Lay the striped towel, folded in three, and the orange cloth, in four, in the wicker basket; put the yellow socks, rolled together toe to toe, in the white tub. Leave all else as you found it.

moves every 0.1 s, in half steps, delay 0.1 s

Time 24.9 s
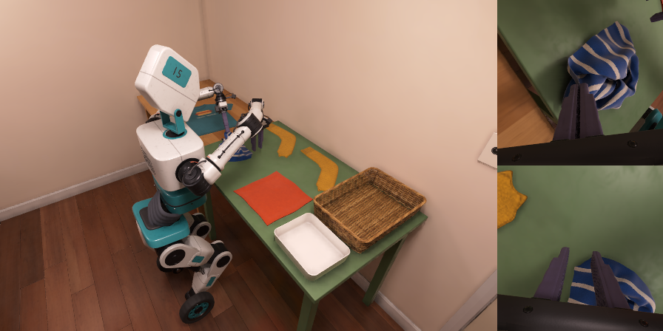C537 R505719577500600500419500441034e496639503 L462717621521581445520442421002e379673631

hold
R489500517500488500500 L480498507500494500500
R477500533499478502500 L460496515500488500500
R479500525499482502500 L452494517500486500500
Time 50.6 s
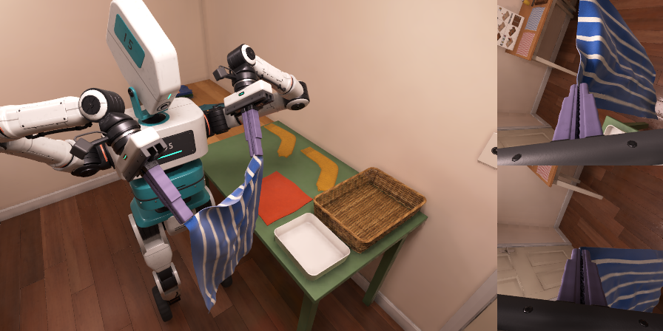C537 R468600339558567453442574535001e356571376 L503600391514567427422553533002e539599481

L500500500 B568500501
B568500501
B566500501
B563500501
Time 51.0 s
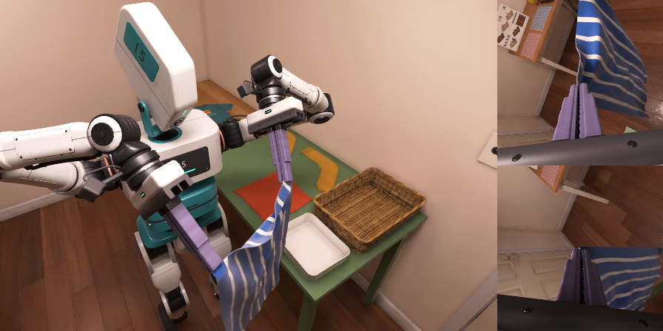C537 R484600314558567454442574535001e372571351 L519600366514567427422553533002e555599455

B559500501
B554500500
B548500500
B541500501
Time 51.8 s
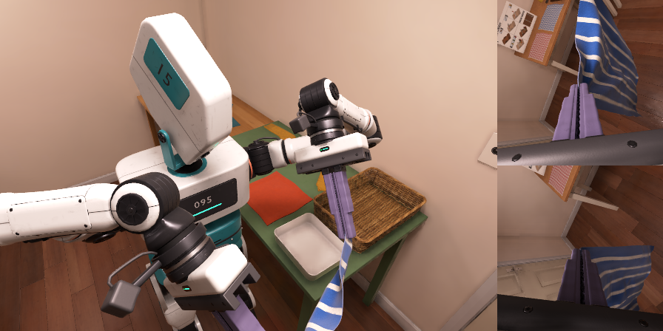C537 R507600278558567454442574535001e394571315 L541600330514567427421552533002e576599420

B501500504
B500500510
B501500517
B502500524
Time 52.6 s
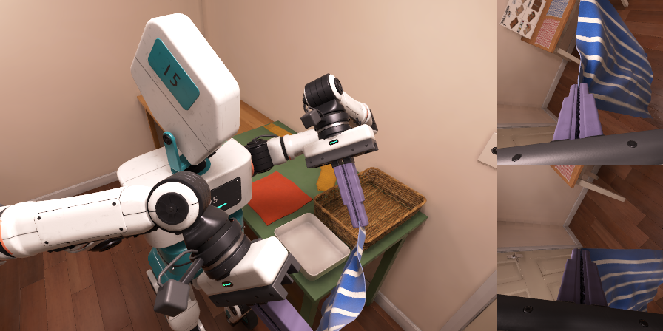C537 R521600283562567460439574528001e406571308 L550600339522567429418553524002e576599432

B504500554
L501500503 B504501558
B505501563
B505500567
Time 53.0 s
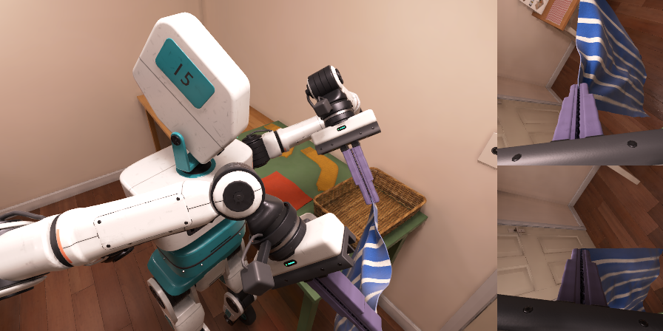C537 R542600295568567471435574518001e424571301 L561600355534567434416553510002e572599451

R502500501 B505500571
B506500575
B506500577
B506501579
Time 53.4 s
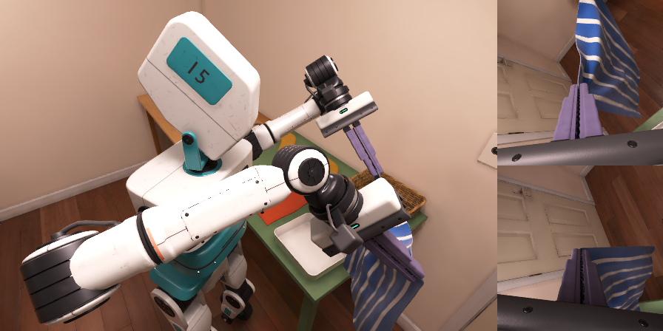C537 R565600317573567486433574504001e449571297 L571600379547567442415553492002e561599475

B506501581
R499498502 B507500583
B507500583
R500500500 L500500500 B506501583
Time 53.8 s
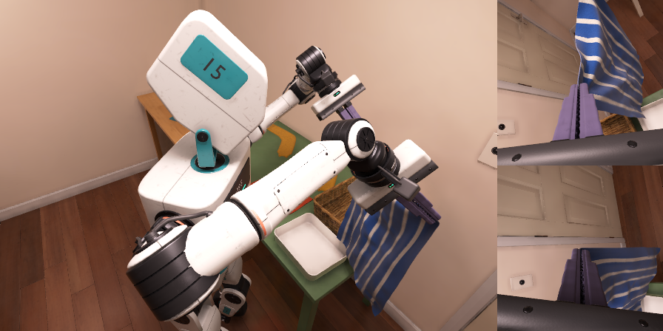C537 R586600347574567505434574487001e479571298 L577600408560567456420553471002e543599499

B506501582
R499498502499498497500 B506500582
B506500580
R499500497 B506501578
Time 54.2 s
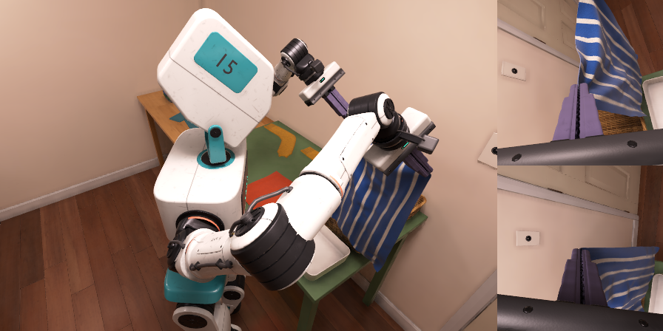C537 R599600382571567523440574470001e507571307 L574600439569567472430553452002e518599518

B506501575
B506500572
B505500568
B505500564
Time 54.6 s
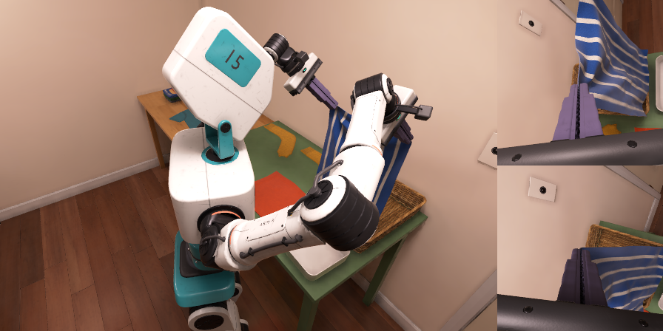C537 R603600416563567539449574457001e531571322 L565600466574567489443553437002e493599529

B504500559
R500500500 B504500554
L501500498 B504500549
B504500543
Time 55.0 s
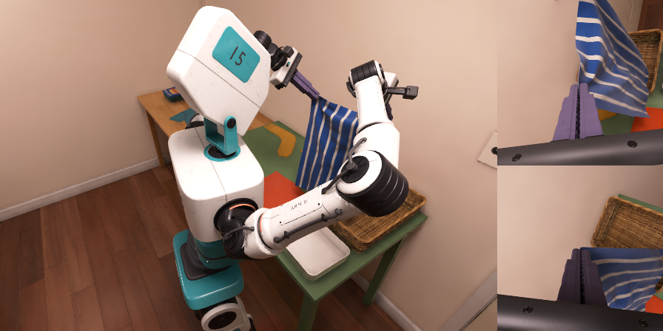C537 R600600442555567550457574448001e547571337 L554600484574567503456553427002e471599533

R501500498 B503500537
B502501531
B502501525
R498500499500502500500 B501500519
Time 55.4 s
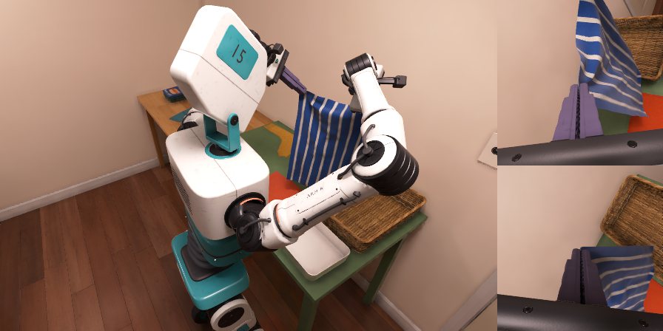C537 R596600459549567556464574444001e555571348 L545600495574567512465553423002e457599534

R501500498 L503500499 B501499512
R502500496
hold
hold
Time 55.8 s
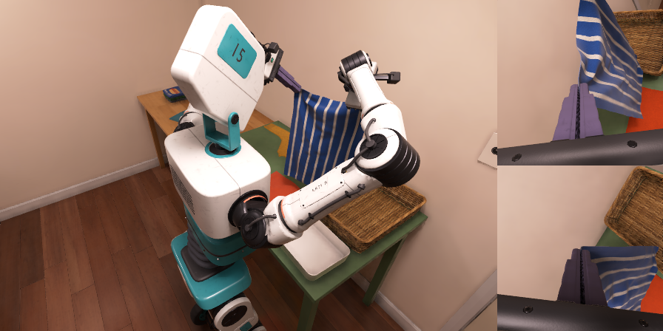C537 R594600464547567558465574443001e558571352 L542600498573567515468553421002e453599534

hold
hold
hold
hold
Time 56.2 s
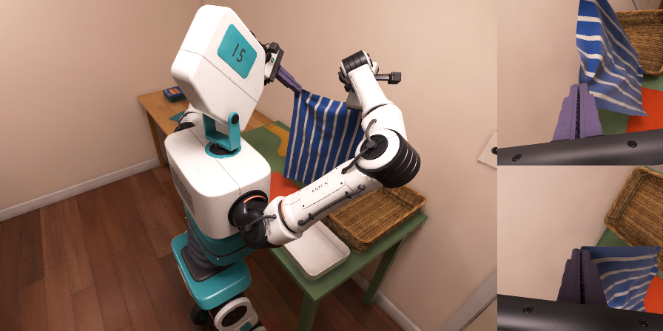C537 R595600464547567558465574443001e558571351 L542600498573567515468553421002e453599534

hold
hold
hold
hold
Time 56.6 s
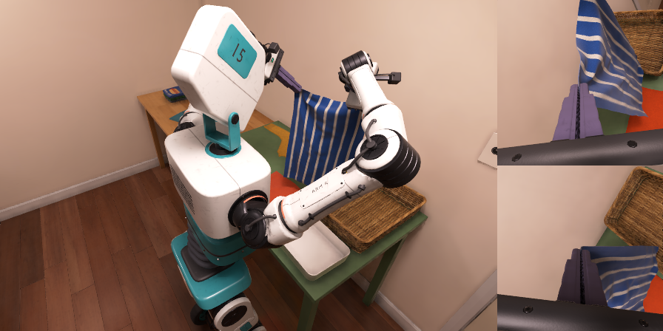C537 R595600464547567558465574443001e558571351 L542600498573567515468553421002e453599534

hold
hold
hold
hold
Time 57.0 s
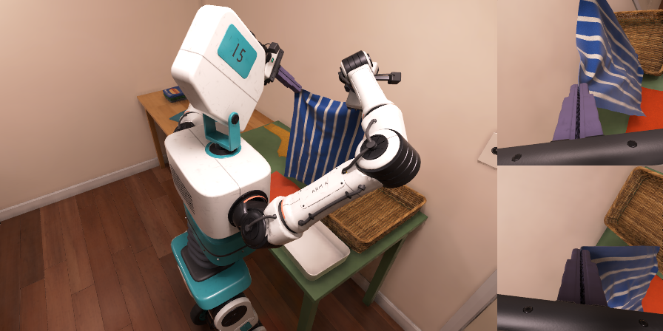C537 R595600464547567558465574443001e558571351 L542600498573567515468553421002e453599534

hold
hold
hold
hold
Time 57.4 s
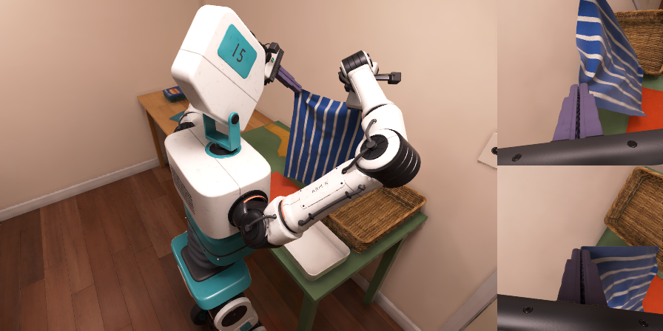C537 R595600464547567558465574443001e558571351 L542600498573567515468553421002e453599534

hold
hold
R511500508495494493500 L511500492492494498500
R522502519487488486500 L522500480483486498500
R535504528482482479500 L536502472477478496500
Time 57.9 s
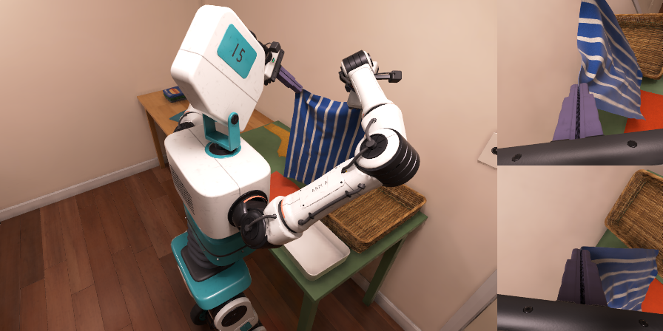C537 R596600465548567557470574439001e558571352 L544600497573567514471549418002e454599534

R543504535480476473500 L543500467473474495500
R545504538480474471500 L545498463470472493500
R545504538478476470500 L544498460469472494500
R543502537477476471500 L543500462469472494500
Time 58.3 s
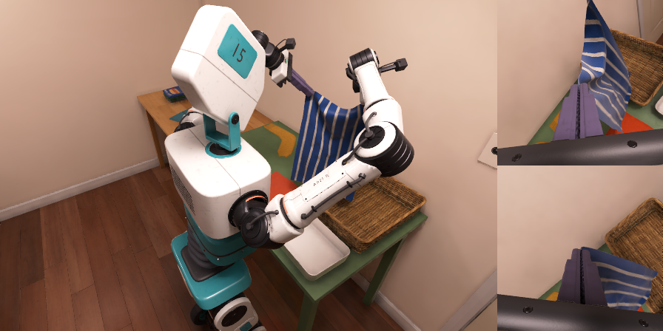C537 R605601473550566555495566425001e560573361 L553600489572567515490531406002e463595530

R543502537477474471500 L545500463467472493500
R543502537478474470500 L546500461468472492500
R545504538480474471500 L546500461469472494500
R543504537480476471500 L543500462469472494500
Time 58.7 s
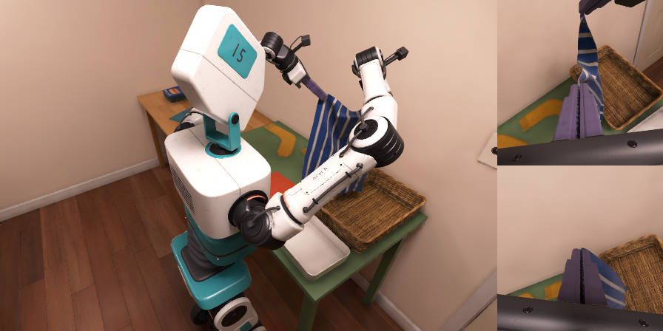C537 R615602481554565554524549416001e562576373 L563600481572568514512508401002e473592524

R543502537478476470500 L545498463470472493500
R545502538478474470500 L545500463470472493500
R545502538477474471500 L545500463469472494500
R545504538477476471500 L545500463469472494500
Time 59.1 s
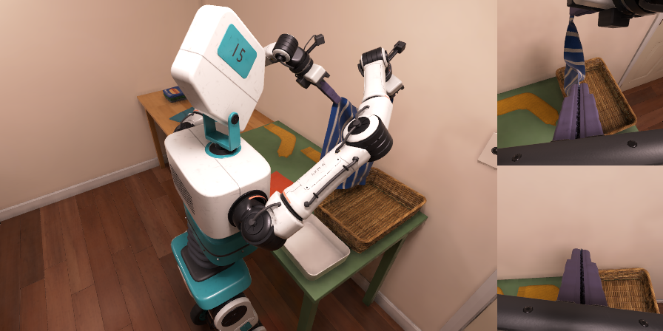C537 R625603489557562553548527417001e562581384 L573600473572568513533484407002e483589517

R542506536480476471500 L542500464469474494500
R536512531481480476500 L535508469475478496500
R528520524485488482500 L527520476480484498500
R515534515491498491500 L516534488489492503500
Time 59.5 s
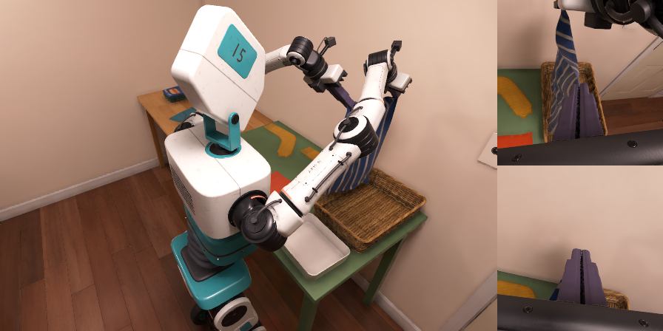C537 R633605496560560553564504423001e561587396 L582601465571569512548465420002e491589509

R506546506494508499500 L505546496497500510500
R500552500495510504500 L499552497500504512500
R498554499495510504500 L498554499500504512500
R501552498498510504500 L499554502500504512500
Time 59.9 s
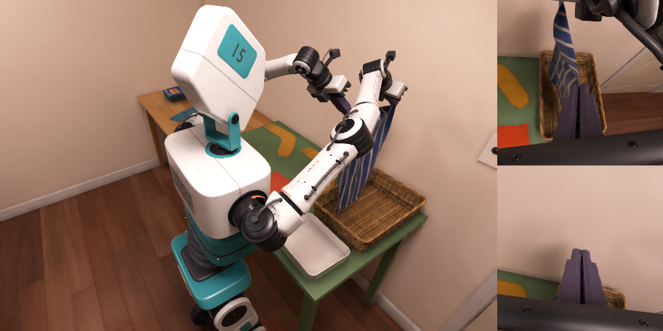C537 R635615498562562548561500421001e561591400 L583611464566574511551466421002e494592509

R500550500497510505500 L500550500501502510500
R500530500 L500530500
R498510499 L500508500501500503500
R499498497500502500500
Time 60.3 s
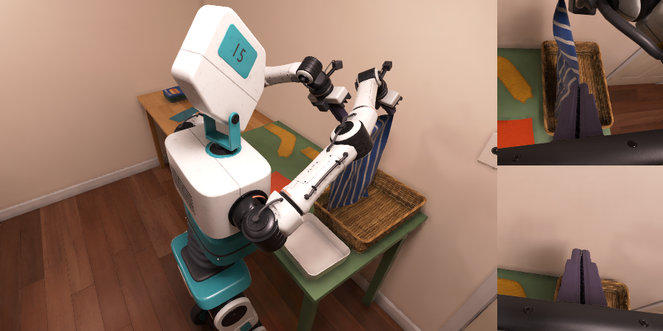C537 R635624498563564543556500417001e561594402 L583620464562577510552469420002e495596510

hold
L500500500
hold
hold
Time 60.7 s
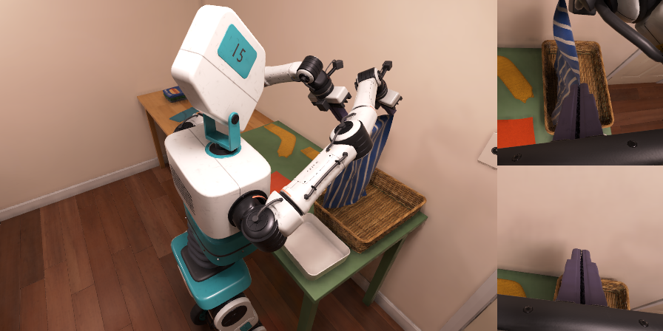C537 R635623498564564543555500417001e561594402 L583620464562578510552469420002e495596510

hold
hold
hold
hold
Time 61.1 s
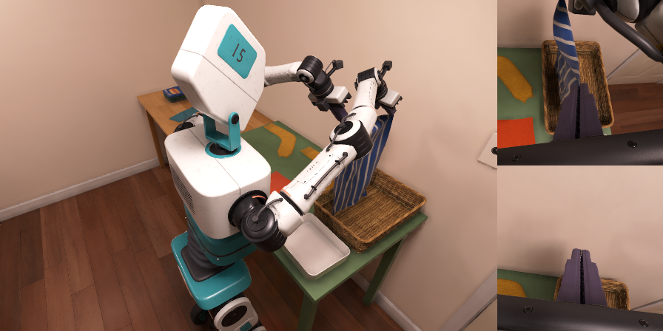C537 R635623498564564543555500417001e561594402 L583620464562578510552469420002e495596510

hold
hold
hold
hold
